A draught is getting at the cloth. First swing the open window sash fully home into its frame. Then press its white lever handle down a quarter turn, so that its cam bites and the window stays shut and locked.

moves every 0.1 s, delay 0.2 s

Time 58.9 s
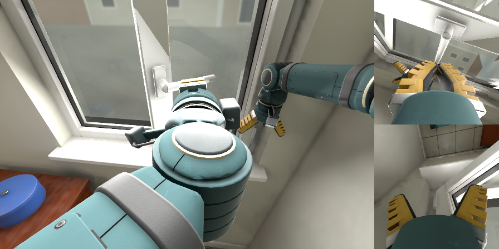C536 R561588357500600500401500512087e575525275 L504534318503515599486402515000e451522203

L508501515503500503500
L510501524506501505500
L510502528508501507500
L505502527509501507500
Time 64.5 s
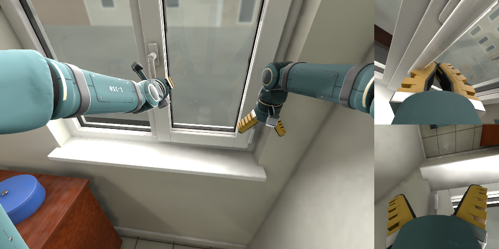C536 R561588357500600500401500512087e573525275 L480559388518526595588453496000e448514267

L473495504501499501500
hold
hold
hold
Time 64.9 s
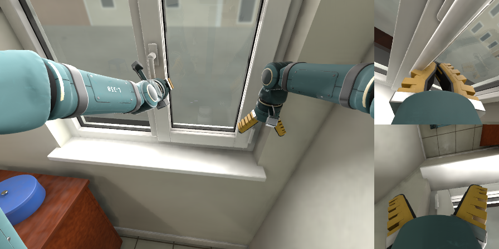C536 R561588357499600500401499512087e573525275 L480559387518526595590457495000e447514267

L487495503
L501495501
L510495499
L514496495
L511498478e492497484
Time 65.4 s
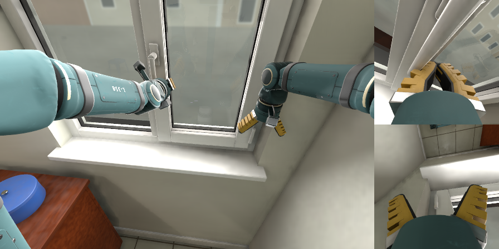C536 R561587357500600500401500512087e574525275 L482559387516525595590456496000e451514266

L503499460500501501540e464499475
L495499454500500500540e440505479
L491501459499500500540
L493503463499500500540
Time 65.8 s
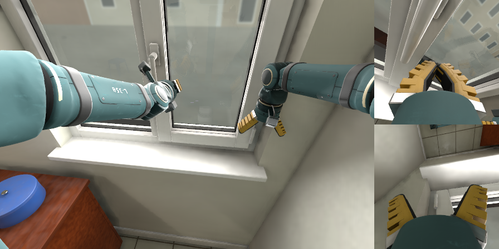C536 R561588357500600500401500512087e574525274 L487557378517525595590457495000e447513259

L495504467499500501540
L495502471499500501540
L497500481500500500540
L499500491500500500530
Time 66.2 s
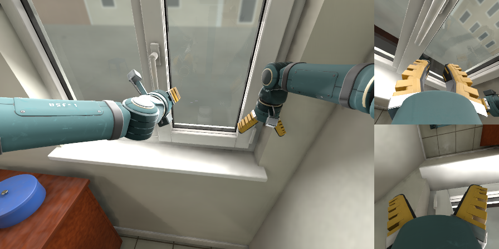C536 R561588357500600500401500512087e575525274 L484558361517525595590456495040e417522259

L500501497
hold
hold
hold
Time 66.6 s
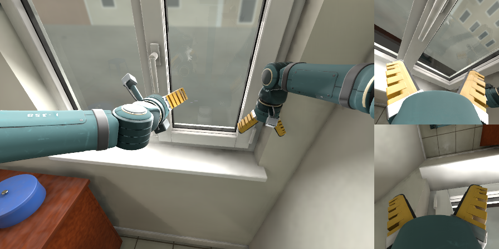C536 R561588357500600500401500512087e575525275 L483558356517525595590457495087e410526259

hold
hold
hold
hold
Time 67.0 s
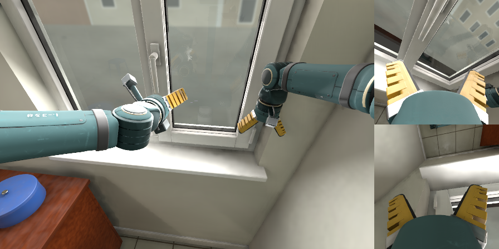C536 R561587357500600500401500512087e575525275 L483558356517525595590457495087e410526259

hold
hold
hold
hold
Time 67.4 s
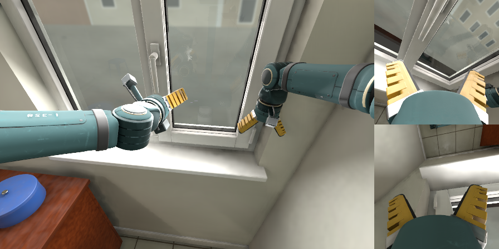C536 R561587357500600500401500512087e575525275 L483558356517525595590457495087e410526259

hold
hold
hold
hold
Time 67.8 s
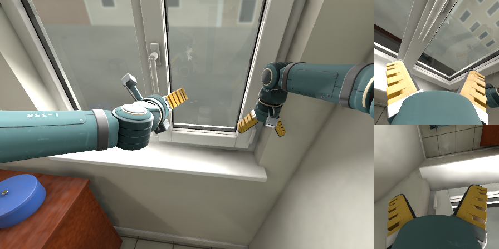C536 R561587357500600500401500512087e575525275 L483558356517525595590457495087e410526259

done
